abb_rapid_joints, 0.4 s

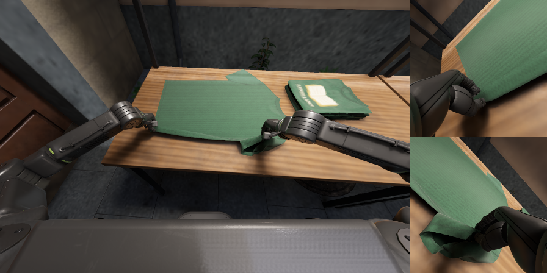R joints 56 73 -71 136 42 -73 67, 425 -240 906, -5 0 -100, 100 0 -5, 0, tips 11 43 100, 18 49 105, 3 51 105, -10 45 102, -23 46 92. L joints 41 56 -54 115 40 -73 52, 502 236 857, -8 0 -100, -100 0 8, 0, tips 14 -38 102, 16 -50 105, 4 -49 104, -10 -45 102, -24 -47 92. Torso joints 704. Base. Head 0 56. Camera 124 0 1362, 56 0 -83, 0 -100 0
T_ROB_R: MoveAbsJ [56.3,72.7,-70.8,135.9,42.3,-72.8,67.4], vmax, fine, tool0;
T_ROB_R: g_MoveTo 0.0;
T_ROB_R: Set_thumb [11.1,43.4,99.7];
T_ROB_R: Set_index [18.1,49.4,105.1];
T_ROB_R: Set_middle [3.1,50.5,105.0];
T_ROB_R: Set_ring [-10.2,44.7,102.2];
T_ROB_R: Set_little [-23.4,46.0,91.7];
T_ROB_L: MoveAbsJ [41.2,56.4,-53.7,114.8,39.8,-73.1,52.0], vmax, fine, tool0;
T_ROB_L: g_MoveTo 0.0;
T_ROB_L: Set_thumb [13.9,-37.6,101.5];
T_ROB_L: Set_index [15.7,-50.5,105.0];
T_ROB_L: Set_middle [4.0,-49.2,104.1];
T_ROB_L: Set_ring [-10.3,-45.0,102.2];
T_ROB_L: Set_little [-23.7,-46.9,91.9];
Set_torso [704.5];
Set_base [0.0,0.0,0.0];
Set_head [-0.1,56.0];

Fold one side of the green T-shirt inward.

T_ROB_R: MoveAbsJ [66.1,65.9,-69.8,124.7,54.1,-77.0,59.1], vmax, fine, tool0;
T_ROB_R: Set_thumb [16.8,64.2,86.4];
T_ROB_R: Set_index [16.5,29.6,95.9];
T_ROB_R: Set_middle [3.8,41.6,100.4];
T_ROB_R: Set_ring [-10.2,44.6,102.2];
T_ROB_R: Set_little [-23.3,45.9,91.7];
T_ROB_L: MoveAbsJ [49.8,54.3,-58.0,109.0,48.0,-76.5,48.9], vmax, fine, tool0;
T_ROB_L: Set_thumb [17.7,-64.4,84.5];
T_ROB_L: Set_index [16.7,-30.3,96.3];
T_ROB_L: Set_middle [4.1,-40.4,100.1];
T_ROB_L: Set_ring [-10.3,-45.4,102.1];
T_ROB_L: Set_little [-23.6,-46.8,91.9];
Set_base [0.0,-0.1,0.0];
